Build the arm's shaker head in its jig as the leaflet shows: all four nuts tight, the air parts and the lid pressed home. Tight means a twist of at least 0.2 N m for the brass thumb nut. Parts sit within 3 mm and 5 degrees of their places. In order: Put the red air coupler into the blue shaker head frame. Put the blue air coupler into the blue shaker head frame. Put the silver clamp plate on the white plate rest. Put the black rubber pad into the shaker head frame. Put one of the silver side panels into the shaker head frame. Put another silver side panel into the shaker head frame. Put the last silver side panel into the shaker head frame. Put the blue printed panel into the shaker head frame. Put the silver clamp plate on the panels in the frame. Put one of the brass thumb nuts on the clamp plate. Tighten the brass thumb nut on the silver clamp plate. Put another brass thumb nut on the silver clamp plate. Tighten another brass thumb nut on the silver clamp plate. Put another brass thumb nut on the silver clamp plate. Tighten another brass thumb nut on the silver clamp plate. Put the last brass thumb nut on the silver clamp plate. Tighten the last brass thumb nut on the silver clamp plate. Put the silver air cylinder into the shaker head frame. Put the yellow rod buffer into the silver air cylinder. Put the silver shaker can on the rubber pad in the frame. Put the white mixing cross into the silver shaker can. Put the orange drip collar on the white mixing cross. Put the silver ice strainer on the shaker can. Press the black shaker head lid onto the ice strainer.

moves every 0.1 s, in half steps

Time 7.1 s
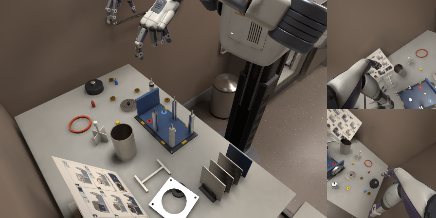C545 R454608500500600500426500433096t515488623i523606624m506606625r490540566l479539560e525556578 L491592404500600500574500567096t515512623i523394624m506394625r490459566l479461560e570559366

hold
hold
hold
hold
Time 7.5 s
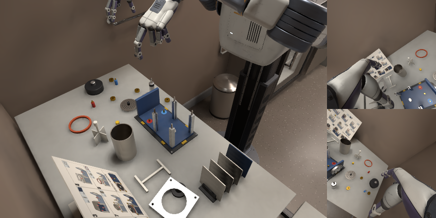C545 R453608500500600500426500433096t515488623i523606624m506606625r490540566l479539560e525556578 L490592405500600500574500567096t515512623i523394624m506394625r490459566l479461560e570559366

hold
hold
R493508493t500505501i500493501m500494500 L502504489500506500500
R485516486t500512501i500485501m500488500 L508510476500512500500
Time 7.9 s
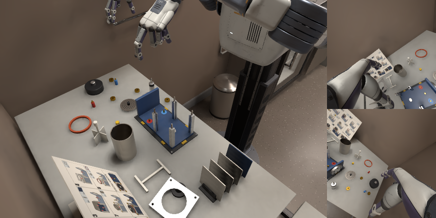C545 R453609499500600500426500433096t515491624i523601625m506603625r490540566l479539560e525556578 L491592403500600500576500565096t515512623i523394624m506394625r490459566l479461560e570560365

R475530472498498500500t500512501i501486501m500488500 L515520457500520500500
R465544459498496502500t500513500i501489500m500488500 L520530440500530500500
R454564447t500512500i500489500m500488500 L527542418500540500500
R445576440500496502500t500513500i500489500m500488500 L532554405500546500500
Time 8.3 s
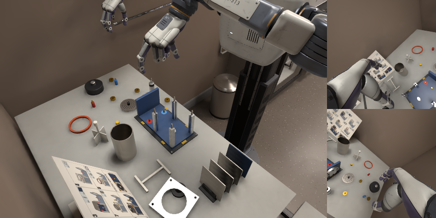C545 R446617492499600499427499432067t515505624i524586626m506589625r490540566l479539560e513559575 L494598393500600500587500550096t515512623i523394624m506394625r490459566l479461560e580567354

R438590434498496502500t500513500i500489500m500488500 L537564394502552500500e601572426
R438596432496494503500t500511500i500488500m500488500 L536568392502554500500e603572438
R440596433t500510500i500495500m500488500 L537568394500554500500
R440590437499496504500t500508500i500494500m500495500 L536566401500552500500
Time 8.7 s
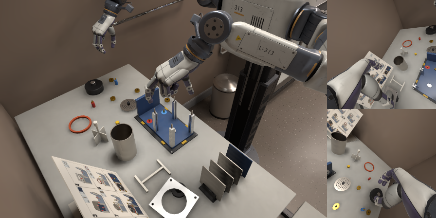C545 R433637477499600498430497429037t515521624i524573626m506572625r490540566l479539560e493577568 L503613369500600500599500511096t515512623i523394624m506394625r490459566l479461560e599581341

R439592439499496504500t500502500m500496500e439696452 L535566399500552500500
R436596436497496505500i500499500m500499500e454688431 L537568394500554500500
R435600428497494505500t500507499i499495499m500494499r500501499l500500499 L538572388500556500500
R437602428t500501500i500498500m500499500r500501500 L539574386500556500500
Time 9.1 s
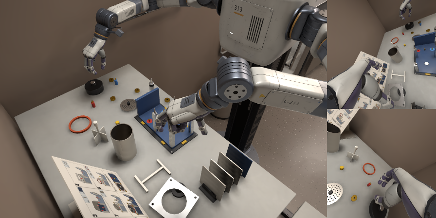C545 R420657465497600495432495427028t515525624i523568625m506568625r490540566l479539560e483614556 L510626348501600500597499474096t515512623i523394624m506394625r490459566l479461560e611594338

R442596433501496504500t500501500i500499500 L537576394500554502500
R450594444499496504500 L532578405498550502500
R460582458499496504500i500501500 L526574425498540500500
R471572473i500501500 L520564442498532500500e481520505
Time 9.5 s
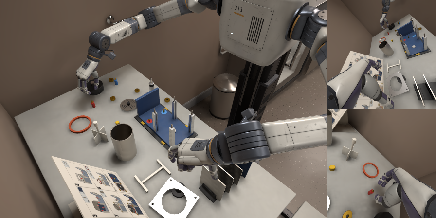C545 R411674454496600495434494425029t515524624i524569626m506569625r490541566l479539559e480630540 L516640331500600500585500448096t515512623i523394624m506394625r490459566l479461560e612603338

R481552483 L516552461498522500500
R492538491 L510540476498514500500
R498522498 L504526489
R500512502 L501508496500502500500
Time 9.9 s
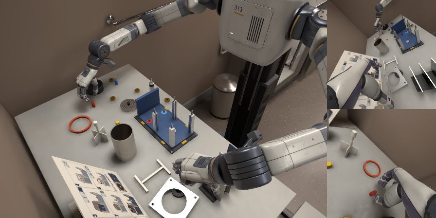C545 R409682452495600495434493425030t515524624i524569626m506569625r490541566l479539559e480634535 L518649325500600500579500438096t515512623i523394624m506394625r490459566l479461560e609605339

hold
hold
hold
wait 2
R498512500
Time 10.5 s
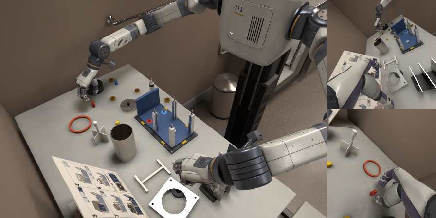C545 R409683452495600495434493425030t515524624i524569626m506569625r490541566l479539559e480634535 L518649325500600500579500438096t515512623i523394624m506394625r490459566l479461560e609605339

R498526500 L500500500
R500538500
R500538500
R500534500500498500500
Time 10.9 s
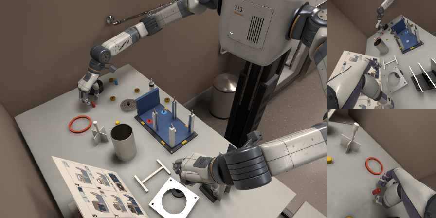C545 R409690452495600495434493425030t515524624i524569626m506569625r490541566l479539559e481636534 L518649325500600500579500438096t515512623i523394624m506394625r490459566l479461560e609605339

R500528500
R500516500
hold
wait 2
Rt500505500i500494500m500495500
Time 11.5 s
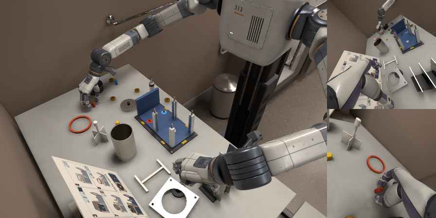C545 R409693452495600495435493425030t515524624i524569626m506569625r490541566l479539559e482638533 L518649325500600500579500438096t515512623i523394624m506394625r490459566l479461560e609605339

hold
Ri500494500m500495500
Rt500504500i500494500m500495500
Rt500504500i500494500m500495500
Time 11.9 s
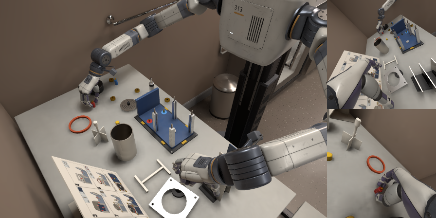C545 R409692452495600495435493425019t515529624i524563626m506564625r490541566l479539559e482638533 L518649325500600500579500438096t515512623i523394624m506394625r490459566l479461560e609605339

Rt500504500i500494500m500495500
Rt500504500i500494500m500495500
Rt500504500i500494500m500495500
Rt500501499i500498499m500499499
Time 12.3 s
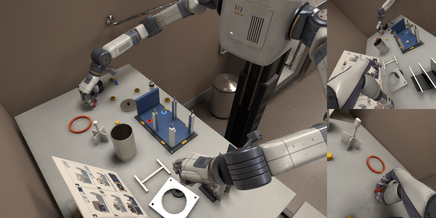C545 R409692452495600495435493425010t515532625i524556626m506558626r490541566l479539559e482638533 L518649325500600500579500438096t515512623i523394624m506394625r490459566l479461560e609605339

Rt501507498i499496498m500497498r500500499
Rt501514495i498494497m500495497r500500497l500501498
Rt502519494i498491497m500493497l501500497
R500494500r500500497l501501497
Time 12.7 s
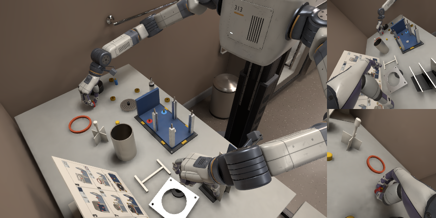C545 R409692452495600495435493425008t515534624i524556626m506557625r490541564l478539558e482638533 L518649325500600500579500438096t515512623i523394624m506394625r490459566l479461560e609605339

R500482500t502516495m499492497r500500497l501501498
R500470500m499492496l501500498
R500468500i497491496r500500497l500500498
R500476500
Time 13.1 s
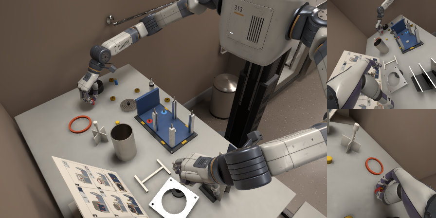C545 R409689452495600495435493425007t515535624i524555626m506557625r490541561l479540555e481636534 L518649325500600500579500438096t515512623i523394624m506394625r490459566l479461560e609605339

R500488500r500501497l500500498
hold
Rm500493497r500501497l500501498
hold
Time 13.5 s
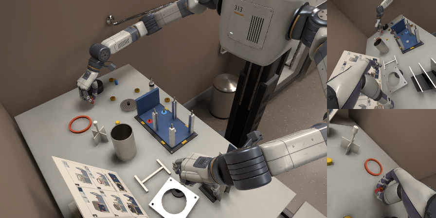C545 R409686452495600495435493425007t515534624i523556625m505557625r490541557l478540552e481635534 L518649325500600500579500438096t515512623i523394624m506394625r490459566l479461560e609605339

hold
R505488495r500501499l500501499
R512474490500498500500
R525460478500494500500
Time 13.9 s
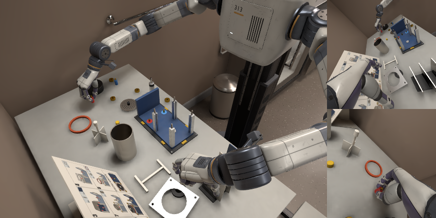C545 R410683451495600495435493424007t515534624i523556625m506557625r490542556l478542551e481635535 L518649325500600500579500438096t515512623i523394624m506394625r490459566l479461560e609605339

R539454465500490500500
R558446449500486498500
R574442436500482498500
R589446428500478498500
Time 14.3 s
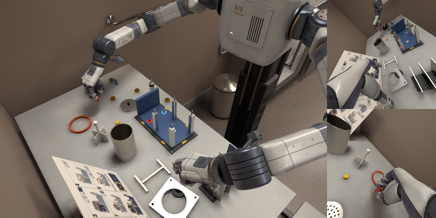C545 R423672440496600494444493418007t515534624i523556625m506557625r490542556l478542551e480633534 L518649325500600500579500438096t515512623i523394624m506394625r490459566l479461560e609605339

R603452424500474498500
R612456430500474498500
R618458441502474498500
R622460455502474498500t501516495r499501500
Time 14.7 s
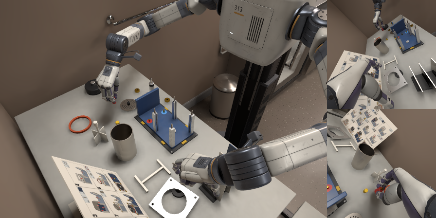C545 R442664428498600494457494410007t515534624i523556625m506557625r490542556l478542551e478635530 L518649325500600500579500438096t515512623i523394624m506394625r490459566l479461560e609605339

R624464466500474498500e496498489
R622480477500476498500
R613502483500478498500
R595532488502482498500
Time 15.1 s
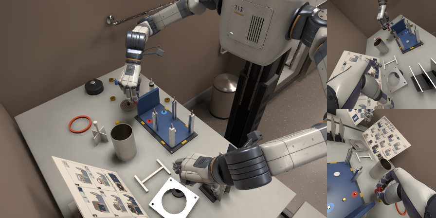C545 R469661422499600494474494403007t515534624i523556625m506557625r490543556l478542551e479636528 L518649325500600500579500438096t515512623i523394624m506394625r490459566l479461560e609605339

R574556491502486498500
R550574493500490498500
R530580497500494498500
R514572500
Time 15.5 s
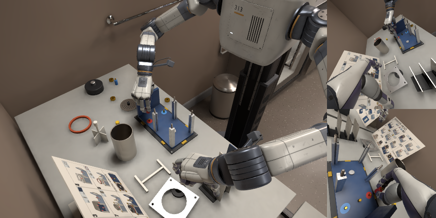C545 R479675421501600495480495402007t515534624i523556625m506557625r490543556l478542551e483642529 L518649325500600500579500438096t515512623i523394624m506394625r490459566l479461560e609605339

R504558501500498500500
R500536500
R500520500
R500508500
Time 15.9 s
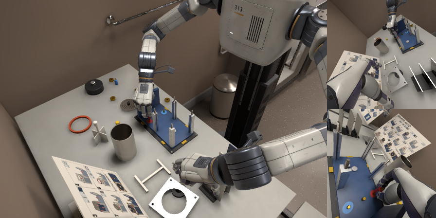C545 R479682421501600495481495402007t515534624i523556625m506557625r490543556l478542551e485644529 L518649325500600500579500438096t515512623i523394624m506394625r490459566l479461560e609605339

R500506500
hold
hold
hold
Rt500516494
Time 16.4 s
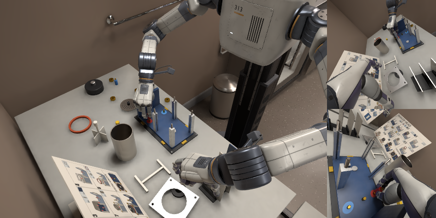C545 R479683421501600495481495402007t515534624i523556625m506557625r490543556l478542551e485645529 L518649325500600500579500438096t515512623i523394624m506394625r490459566l479461560e609605339

hold
hold
hold
R498506502
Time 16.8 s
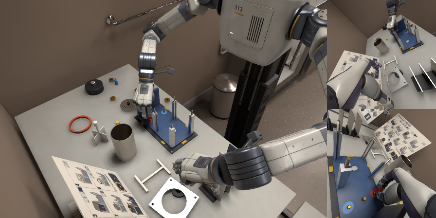C545 R479683421501600495481495402007t514534624i523556625m506557625r490543556l478542551e485645529 L518649325500600500579500438096t515512623i523394624m506394625r490459566l479461560e609605339

R498512502500500502500
R498514502
R500512500
R500512500
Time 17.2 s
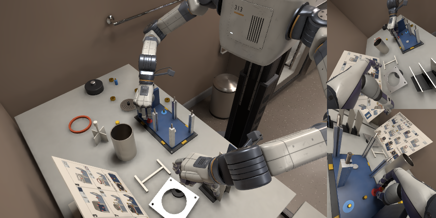C545 R478685422500600495481495402007t514534624i523556625m506557625r490543556l478542551e486645530 L518649325500600500579500438096t515512623i523394624m506394625r490459566l479461560e609605339

R500512500
hold
hold
hold
R500506500t502519493i498490496m500492496
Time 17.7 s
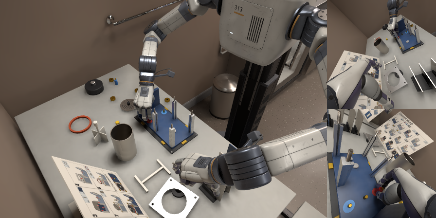C545 R478686422500600495481495402007t514534624i523556625m506557625r490543556l478542551e487646530 L518649325500600500579500438096t515512623i523394624m506394625r490459566l479461560e609605339

R500514500t502523491i498488495m500490495
R500518500t502524490m500489495
R500516500
R500520500
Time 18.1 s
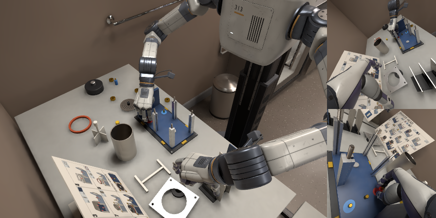C545 R478688422500600494481494402006t515535624i524555625m506557625r490543556l478542551e487646530 L518649325500600500579500438096t515512623i523394624m506394625r490459566l479461560e609605339

R500524500
R500524502
R500520502t503524491i497488496m499489495
R500514500
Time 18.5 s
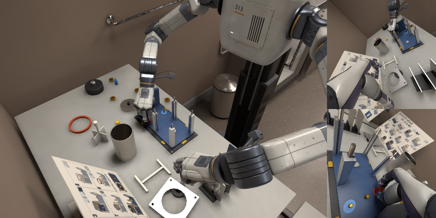C545 R478689422499600494481494402006t514535623i524555625m506557625r490543556l478542551e487646530 L518648325499600500579500438096t515512623i523394624m506394625r490459566l479461560e609605339

R500506500
R500500500
R500494500
R500494500
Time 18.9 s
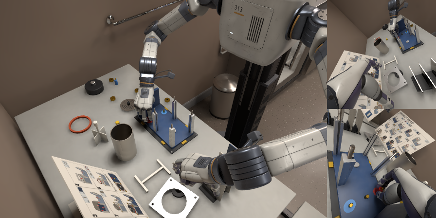C545 R478688422500600495481495402006t514535624i524555626m505557625r490543556l478542551e487646530 L518649325500600500579500438096t515512623i523394624m506394625r490459566l479461560e609606339

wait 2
Rt502512496i498493497m500494497
Rt500499500i500499500m500499500
Rt500498500i500502500m500502500
R500496500t500496500i500504500m500504500
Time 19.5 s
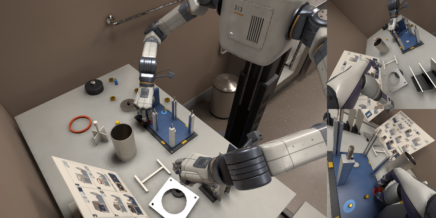C545 R478688421500600495481495402009t514533624i525556626m505558626r490543556l478542551e487646530 L518649325500600500579500438096t515512623i523394624m506394625r490459566l479461560e609605339

Rt500491499i501513499m500511499r500499502l500499501
Rt501490500i499514499m500511500r500500504l501497503
Rt501495500i499509499m501507500r500499504l500499504
Ri499502500m501501500l501499503
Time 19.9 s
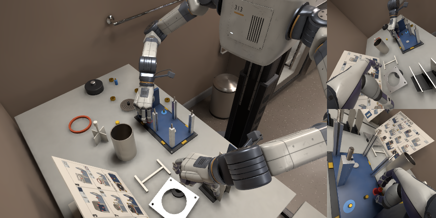C545 R478687422500600495481495402031t515524624i524569625m506569625r490542560l478539554e487646530 L518649325500600500579500438096t515512623i523394624m506394625r490459566l479461560e609605339

Rt500502500r501497504l500501504
Rr500498504l501499504
Rr500499505l501499504
Rr500500502
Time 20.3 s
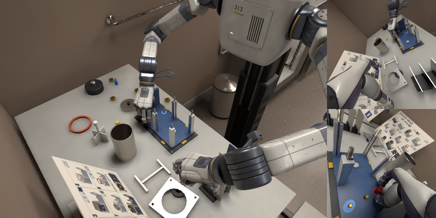C545 R478687422500600495481495402028t515525624i524568625m506568625r490540564l479539558e487646530 L518649325500600500579500438096t515512623i523394624m506394625r490459566l479461560e609605339

R500492500r500500502
R500476500
R500462500
R500458500
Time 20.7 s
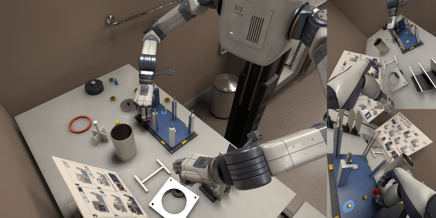C545 R479684422500600495481495402028t515525624i524568625m506568625r490540566l479539559e486645530 L518649325500600500579500438096t515512623i523394624m506394625r490459566l479461560e609605339

R500468500
R500484500
R500496500
hold
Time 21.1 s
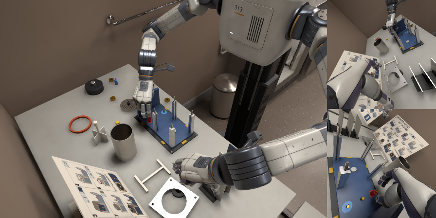C545 R478679422500600495481495402028t515525624i524568625m506568625r490540566l479539559e485643530 L518649325500600500579500438096t515512623i523394624m506394625r490459566l479461560e609605339

hold
R500486500t500499500i500501500m500501500
R500468500
R496446503500502500500
R493432509
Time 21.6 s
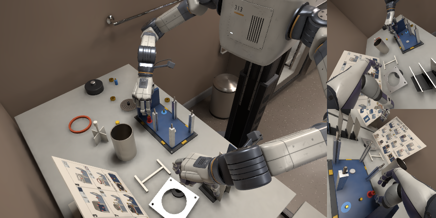C545 R478674422500600495481495402029t515525624i524569625m506569625r490540566l479539559e483642529 L518649325500600500579500438096t515512623i523394624m506394625r490459566l479461560e609605339

R486422523500506500500
R476428539500510500500
R463446557500516500500
R452470573500520500500
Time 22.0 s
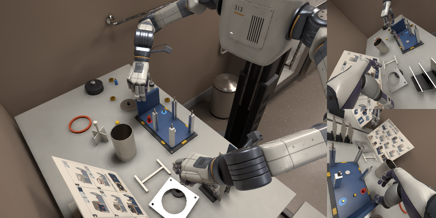C545 R474660429499600495474495404030t515525624i524569625m506569625r490540566l479539559e480634535 L518649325500600500579500438096t515512623i523394624m506394625r490459566l479461560e609605339

R441498591500526500500
R432522603500528500500
R430536610500530500500
R429540608500530500500
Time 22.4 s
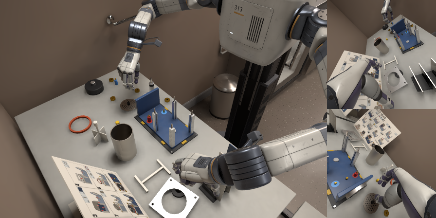C545 R461662449498600495456494410030t515524624i524569625m506569625r490540566l479539559e485620555 L518649325500600500579500438096t515512623i523394624m506394625r490459566l479461560e609605339

R429542608500530500500
R429542608500530502500
R429542608500530502500
R431540605498530502500
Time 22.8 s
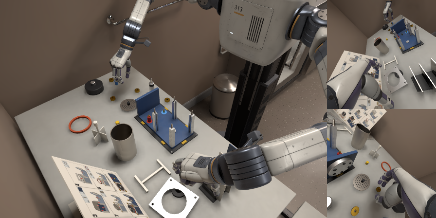C545 R446671470496600495438494421030t515524624i524569625m506569625r490540566l479539559e488595565 L518649325500600500579500438096t515512623i523394624m506394625r490459566l479461560e609605339

R434540599498528500500e504426501
R444540587500524500500
R453536571500520502500
R465532555500516502500
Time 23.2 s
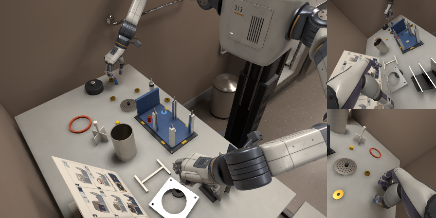C545 R435678488495600495426493433030t515524624i524569625m506569625r490540566l479539559e489585565 L518649325500600500579500438096t515512623i523394624m506394625r490459566l479461560e609606339

R476526537500510500500
R487522520500506500500
R495514507
R498506500
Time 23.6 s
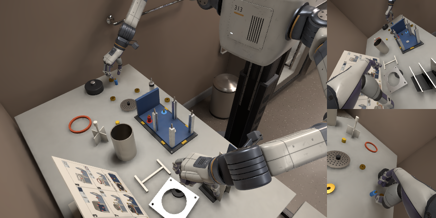C545 R431683494495600495422493437030t515524624i524569625m506569625r490540566l479539559e489586566 L518649325500600500579500438096t515512623i523394624m506394625r490459566l479461560e609606339

hold
R500502500
hold
hold
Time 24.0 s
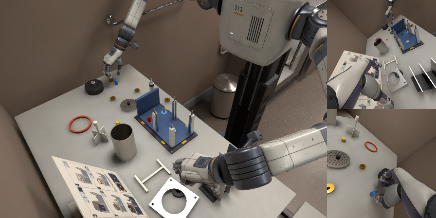C545 R431683494494600495422493437030t515524624i524569625m506569625r490540566l479539559e489587566 L518649325500600500579500438096t515512623i523394624m506394625r490459566l479461560e609606339

hold
R500512502
R501524504502500500500
R500534502
R498536500
